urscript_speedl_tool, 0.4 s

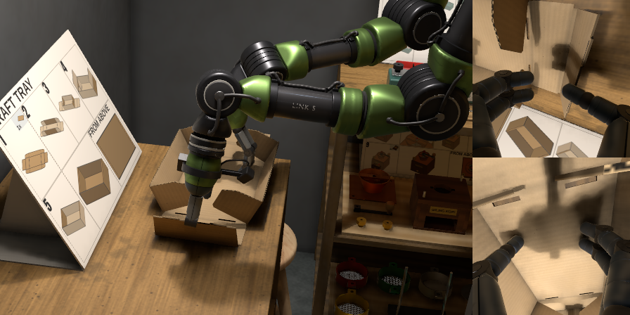R 15 803 1417, -1 100 -8, 95 -1 -30, 73, tips 0 -45 146, 12 45 146, -12 44 146. L -28 754 1170, -8 93 37, -16 35 -92, 32, tips 0 21 128, 12 -28 131, -12 -28 131. Camera 1642, 3 48 87, 100 -6 0

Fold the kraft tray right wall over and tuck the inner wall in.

speedl(in_tool([-0.001, 0.000, 0.000, 0.00, 0.00, 0.00]), a=5) # right
rq_move(110) # right
set_thumb([0.000, 0.000, 0.000]) # right
set_index([0.000, 0.000, 0.000]) # right
set_middle([0.000, 0.000, 0.000]) # right
speedl(in_tool([0.011, -0.039, -0.052, -0.03, 0.17, 0.50]), a=5) # left
rq_move(174) # left
set_thumb([0.000, 0.009, -0.002]) # left
set_index([0.000, 0.000, 0.000]) # left
set_middle([0.000, 0.000, 0.000]) # left
